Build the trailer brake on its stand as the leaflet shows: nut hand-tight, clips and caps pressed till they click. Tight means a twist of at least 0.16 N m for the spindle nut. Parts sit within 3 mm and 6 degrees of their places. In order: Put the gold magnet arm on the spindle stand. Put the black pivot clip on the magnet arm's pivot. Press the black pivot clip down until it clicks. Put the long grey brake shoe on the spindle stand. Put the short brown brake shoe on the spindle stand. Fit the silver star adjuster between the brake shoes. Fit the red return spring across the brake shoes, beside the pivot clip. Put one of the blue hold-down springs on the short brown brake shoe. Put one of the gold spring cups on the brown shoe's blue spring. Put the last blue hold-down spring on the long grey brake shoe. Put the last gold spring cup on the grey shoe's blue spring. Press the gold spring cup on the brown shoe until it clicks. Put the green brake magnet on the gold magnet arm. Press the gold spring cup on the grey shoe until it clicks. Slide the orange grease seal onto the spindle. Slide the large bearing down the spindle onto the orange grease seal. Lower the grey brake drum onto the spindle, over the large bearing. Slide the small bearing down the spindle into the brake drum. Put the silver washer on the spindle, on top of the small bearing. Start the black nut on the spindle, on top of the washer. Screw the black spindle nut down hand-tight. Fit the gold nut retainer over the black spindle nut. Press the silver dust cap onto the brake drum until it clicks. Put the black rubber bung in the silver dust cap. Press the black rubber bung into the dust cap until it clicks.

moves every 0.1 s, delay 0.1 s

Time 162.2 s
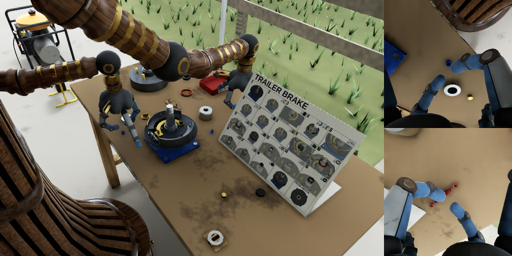C541 R551691502500600500584500554020t500480663i645500659m500519663r356500659e484596427 L430689466500600501419501441021t500521663i646500657m500480663r356500660e328623445

R499504499 L499504500
R499505500 L499506500
R499505500 L500507500
R499505499 L500506500
R499505499 L499506499
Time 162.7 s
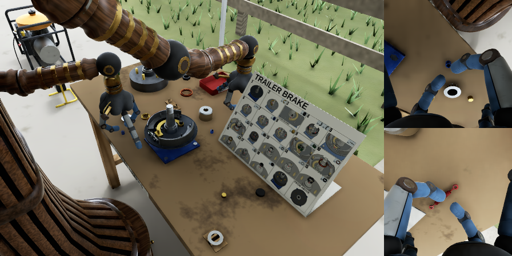C541 R551692502500600500584500554020t500480663i645500659m500519663r356500659e484596427 L430691466500600501419501441021t500521663i646500657m500480663r356500660e328623445

R499506500 L499507499
R499506500 L499507500
R500505500 L499506500
R500505500 L499506499
R499505500 L499506499
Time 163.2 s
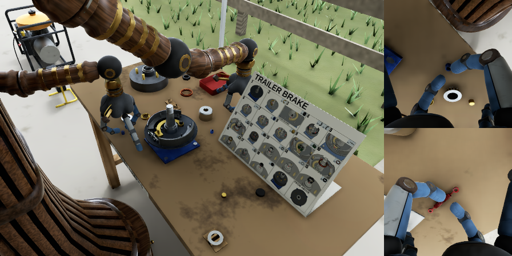C541 R551695502500600500584500554020t500480663i645500659m500519663r356500659e485595428 L430694467500600501419501441021t500521663i646500657m500480663r356500660e328623445

R499506499 L500506500
R499506499 L500506500
R500505499 L499506499
R500504499 L499505499
R500502500 L499504500
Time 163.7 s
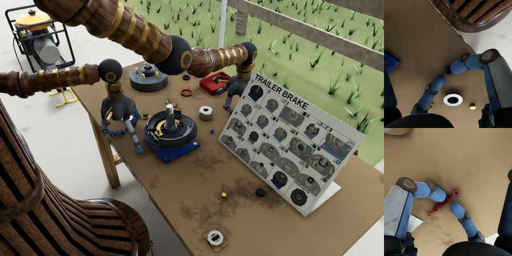C541 R551698502500600500584500554020t500480663i645500659m500519663r356500659e486593430 L430697467500600501419501441021t500521663i646500657m500480663r356500660e328623445

R499502500
R499502499 L499502499
R499502499
R499503499
R499500499
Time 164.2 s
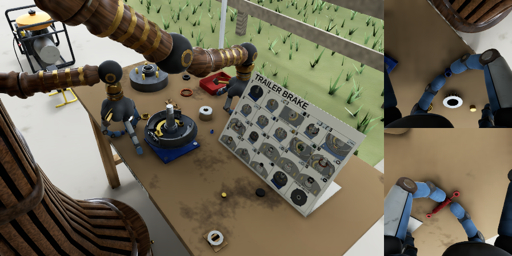C541 R551699502500600500584500554019t500480663i645500659m500519663r356500659e486592430 L430698467500600501419501441021t500521663i646500657m500480663r356500660e328623445

hold
hold
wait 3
Rt500502500i501500499m500498500r498500498
Rt500505500m500495500
R499501499
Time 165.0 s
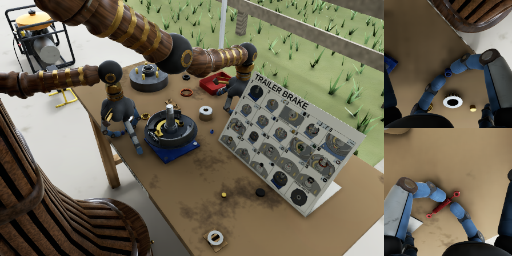C541 R551699502500600500584500554017t500481663i644500659m500518663r356500660e486592430 L430698467500600501419501441021t500521663i646500657m500480663r356500660e328623445

R499502499t500505500i502500498m500495500
Rt500505500m500495500
R499502500t500504500m500496500
Rt500500499m500499500
R499502499t500501498i501500499m500497497r499500499
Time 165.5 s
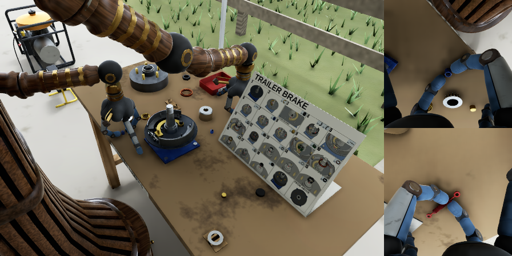C541 R551699502500600500584500554005t500488663i643500660m500512663r357500660e486592430 L430698466500600501419501441021t500521663i646500657m500480663r356500660e328623445

Rt500503497i496500503m500495495r504500503
R499501499i492500506m500495497r508500506
Ri492500506r510500507
Rt500502499m500497499
Rt500503499m500496498
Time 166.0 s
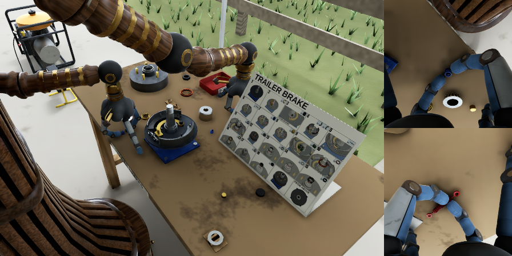C541 R551699503501600500584500554004t500488662i635500666m500511662r363500665e486592430 L430698466500600501419501441021t500521663i646500657m500480663r356500660e328623445

R498504499t500503498i496500503m500496497r505500504
Ri495500503r505500504
Rt500504498m500495497r506500504
Ri495500503
Lt500498500m500502500r498500498
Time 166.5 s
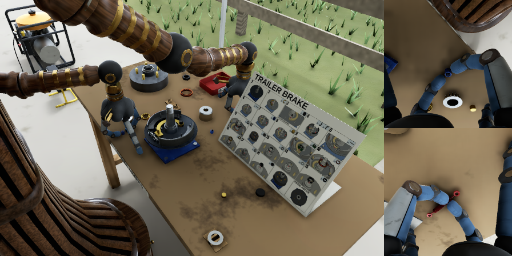C541 R551698503500600500584500554003t500488662i633500668m500511662r363500666e486592430 L430698466500600501419501441021t500521663i646500657m500480663r356500660e328623445

R498503497 Lt500495500m500505500
R498501497 Lt500495500
R499499498t500503497r508500505 Lt500495500m500505500
R499497498r508500505 Lt500495500m500505500
R499495498i501500499r508500505 Lt500499499m500501499
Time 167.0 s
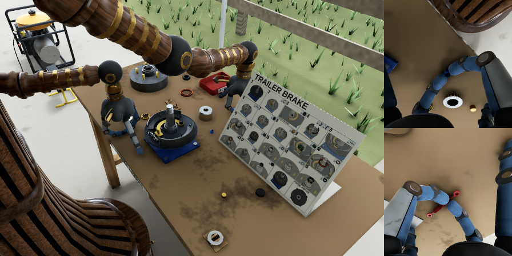C541 R551697503500600500584500554003t500489663i627500672m500511663r368500669e486593429 L430698467500600501419501441011t500515663i646500657m500484663r357500661e328623445

R499493499r508500505 Lt500498498i498500502m500503497r498500498
R499491500r508500505 Lt500497496i493500506m500506495r502500502
R499490500 Li493500506r507500505
R499491499 Lt500496498i492500506r508500506
R500492499 Li492500506r508500506
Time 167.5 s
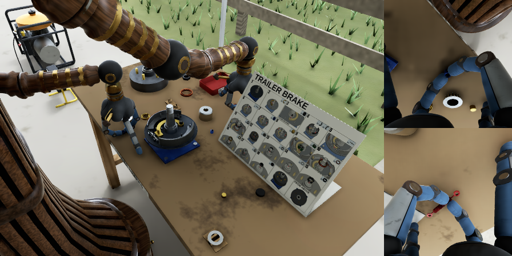C541 R551693503500600500584500554003t500489662i623500675m500511662r379500675e484596427 L430698467500600501419501441009t500514662i640500663m500486662r363500665e328623445

R500493499 Li492500506r508500505
R499493499 Li492500505r508500505
Lt500497497i492500505r507500505
Li492500505r508500505
Li492500505r507500504
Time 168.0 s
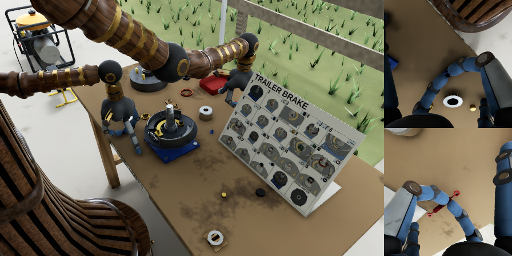C541 R551689502500600500584500554003t500489662i623500675m500511662r380500676e484597426 L430698466500600501419501441008t500514663i631500669m500486662r369500670e328623445

Li492500505r503500502
Li492500505r506500503
R499496500e500497500 L499500500e500497500
R499490500e500490500 L499493500i492500505r505500503e500490500
R500483499e500482500 L499486499i492500504r507500504e500483500
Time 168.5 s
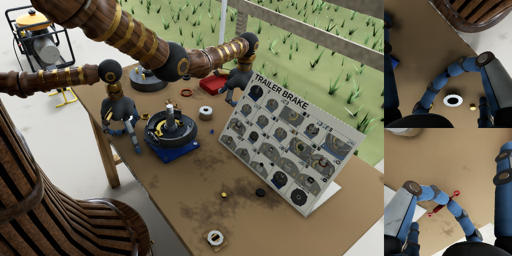C541 R551688502500600500584500554003t500489662i623500675m500511662r380500676e484596426 L430697467500600501419501441008t500514662i626500672m500486662r374500672e328622445

R500478499e500479500 L499479499r506500503e500479500
R499475499e500480499 L499475500i496500502r504500502e500479500
R499476499e500480499 L499476500i496500502r503500501e500480501
R499479500e500479500 L499479500i496500502r503500501e501480501
R499481500e501479501 L500481499e501480500
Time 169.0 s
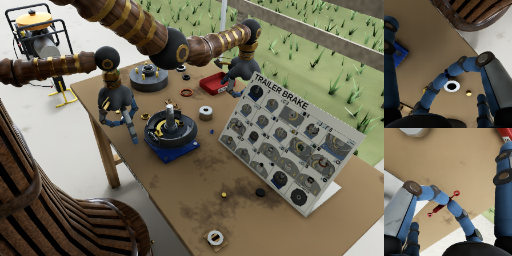C541 R551676502500600500584500554003t500489662i623500675m500511662r380500676e483587426 L430685467500600501419501441008t500514662i618500676m500486662r381500676e328612445

R499481500e500479501 L500482499t500497498r503500501e501480500
R500480499e500479501 L499481500e501480500
R499480499e500479500 L499481500e501480500
R499480499e501479500 L499481499e501480501
R499482499e501479501 L499482499e501480501
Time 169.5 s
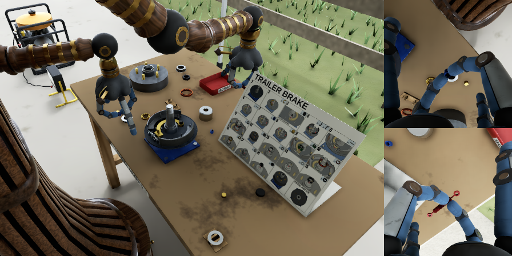C541 R551665502500600500584500554003t500489662i623500675m500511662r380500676e483575426 L430674467500600501419501441008t500514662i616500677m500486662r384500677e328601445

R500486500e501478502 L500486500e501480500
R499492500e501483502 L500493500e501486500
L499498499
hold
hold
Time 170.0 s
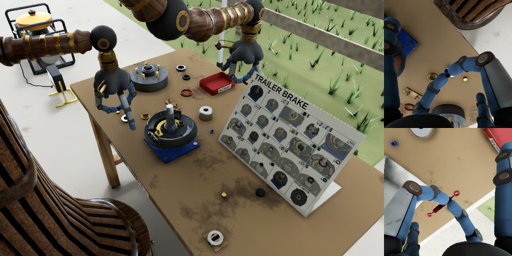C541 R551660502500600500584500554003t500489662i623500675m500511662r380500676e484566427 L430669467500600501419501441008t500514662i616500677m500486662r384500677e328592445

hold
hold
R498499498500498500500
R496497498500495500500
R493495497500491500500
R491494496500488500500
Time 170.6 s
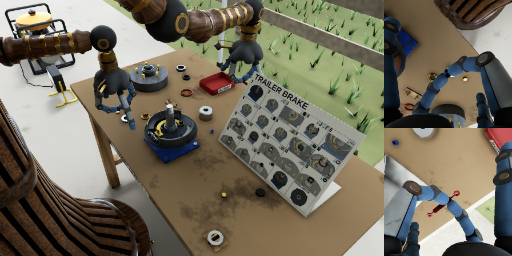C541 R550659502500600500582500557003t500489662i623500675m500511662r380500676e483568426 L430668467500600501419501441008t500514662i616500677m500486662r384500677e328593445

R489493494500485500500
R487491494500482500500
R486491494500481500500
R486492495500481500500
R487492494500482500500
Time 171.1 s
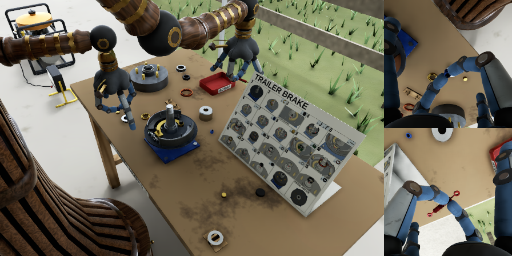C541 R545654500501600500561499579003t500489662i623500675m500511662r380500676e479575419 L430668466500600501419501441008t500514662i616500677m500486662r384500677e328593445

R487491494500482500500
R487490495500482501500
R486491494499481501500
R487491494499481500500
R486492495500482500500
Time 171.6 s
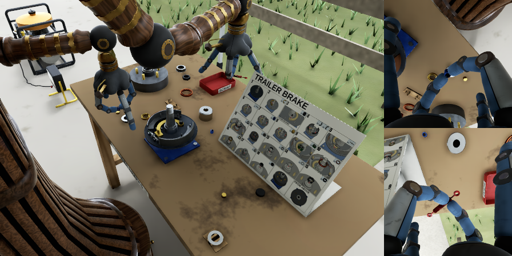C541 R538649497500600501529499596003t500489662i623500675m500511662r380500676e475579413 L430668466500600501419501441008t500514662i616500677m500486662r384500677e328593445

R486492495500482501500
R487491495499482500500
R487492494499482500500
R487494493500482501500
R488496492500482502500
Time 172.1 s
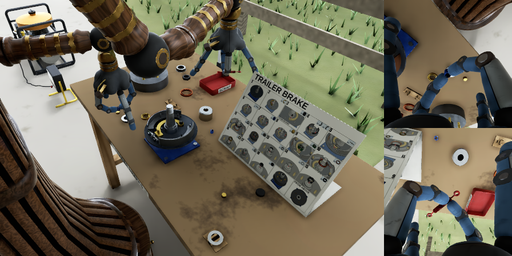C541 R531644494501600500494500600003t500489662i623500675m500511662r380500676e472583409 L430668467500600501419501441008t500514662i616500677m500486662r384500677e328593445

R489499491499482502500
R490503490499482503500
R491505490499481503500
R492506490500481503500
R491506489500482504500
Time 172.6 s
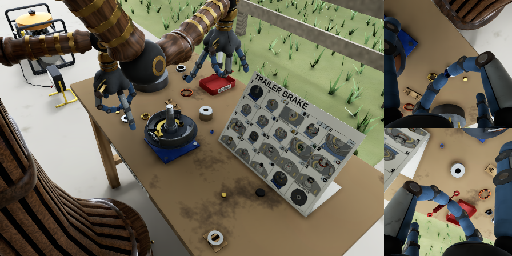C541 R525644490496600499459499591003t500489662i623500675m500511662r380500676e470585404 L430668466500600501419501441008t500514662i616500677m500486662r384500677e328593445

R491505489500483504500
R492505490500483503500
R492506490500482503500
R491506490500482504500
R491505489500482504500
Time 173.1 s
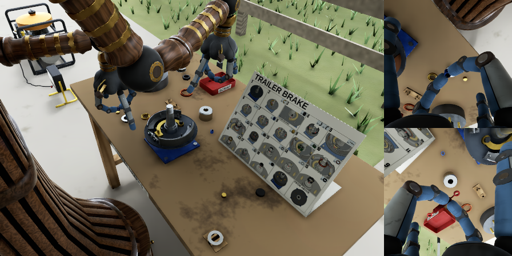C541 R520647484491600497430495572003t500489662i623500675m500511662r380500676e469587401 L430668466500600501419501441008t500514662i616500677m500486662r384500677e328593445

R491506489501482504500
R491506490501482504500
R491506490501482504500
R491506489502482504500
R492506488502482504500
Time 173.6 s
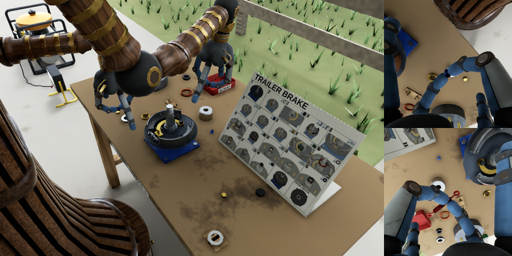C541 R515650479484599495410488543003t500489662i623500675m500511662r380500676e468588397 L430668466500600501419501441008t500514662i616500677m500486662r384500677e328593445

R491506489502482504500
R491505490502483504500
R492505489502483504500
R492506489502482504500
R491506489502482504500
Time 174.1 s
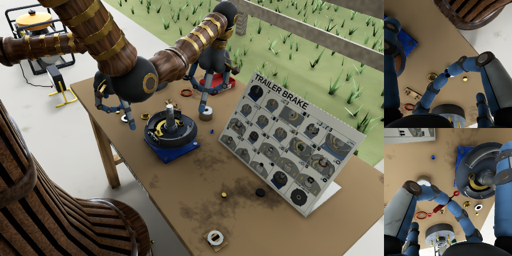C541 R511653473479598493403480509003t500489662i623500675m500511662r380500676e466590393 L430668466500600501419501441008t500514662i616500677m500486662r384500677e328593445

R491505489503483505500
R491505489503483505500
R492506490503482505500
R491506490503482505500
R491507489503483505500
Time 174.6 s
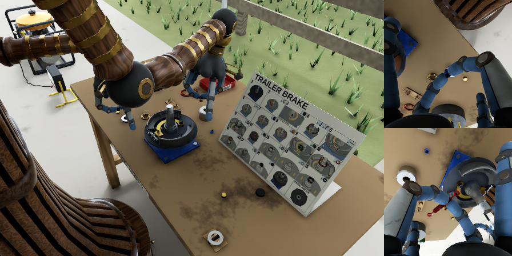C541 R506656468474596490408472474003t500489662i623500675m500511662r380500676e464591390 L430668466500600501419501441008t500514662i616500677m500486662r384500677e328593445

R491508489504484504500
R490511489503485504500
R488517489502488503500
R485523490502491503500
R485527490
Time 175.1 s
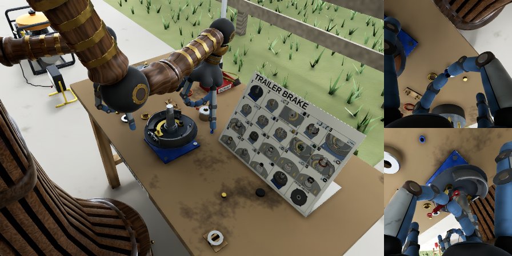C541 R501662462469594487422467447003t500489662i623500675m500511662r380500676e460593387 L430668466500600501419501441008t500514662i616500677m500486662r384500677e328593445

R488527491501499500500
R490521494
R493514496
R496507498
hold
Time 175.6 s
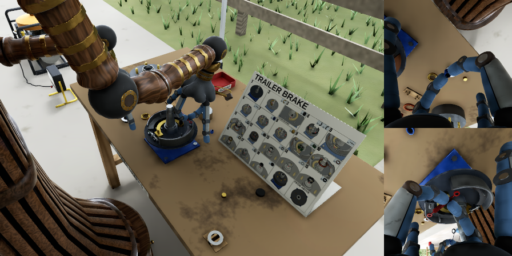C541 R495674459468594487425467443003t500489662i623500675m500511662r380500676e455595385 L430668466500600501419501441008t500514662i616500677m500486662r384500677e328593445

hold
R499501500500499500500
hold
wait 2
R500501499
R500502499
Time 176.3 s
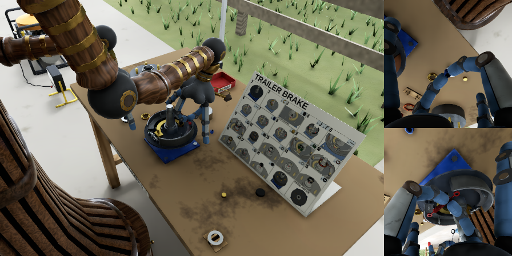C541 R495674459468594487425467443003t500489662i623500675m500511662r380500676e455595385 L430668466500600501419501441008t500514662i616500677m500486662r384500677e328593445

R500503499
R499503500
R499502500
R499502500
R500503499m501495496r500500499
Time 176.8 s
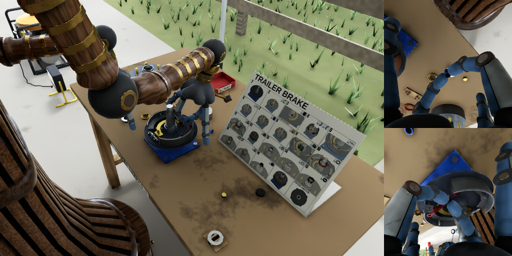C541 R495675459468594487425467443003t500489662i623500675m500511662r380500676e455595385 L430668466500600501419501441008t500514662i616500677m500486662r384500677e328593445

R500503499
R499503499r501500500
Rr504500502
R499502500
R500503500
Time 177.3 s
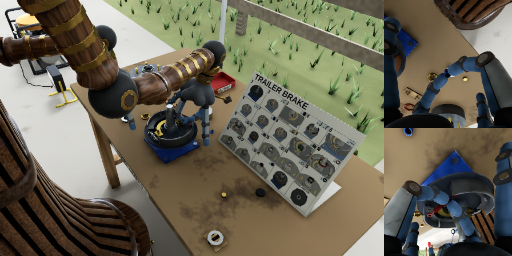C541 R495677458468594487425467443003t500489662i623500675m500511662r381500676e455595385 L430668466500600501419501441008t500514662i616500677m500486662r384500677e328593445

hold
R499502499
R499503499
hold
R500501500
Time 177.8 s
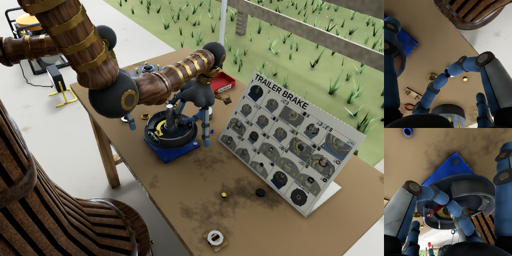C541 R495678458468594487425467443003t500489662i623500675m500511662r384500677e455595385 L430668466500600501419501441008t500514662i616500677m500486662r384500677e328593445

R500501500
hold
hold
Rt500502498i505500497m501496497
Rt500501499i502500499m500499499
Rt500499500i501500500m500501500
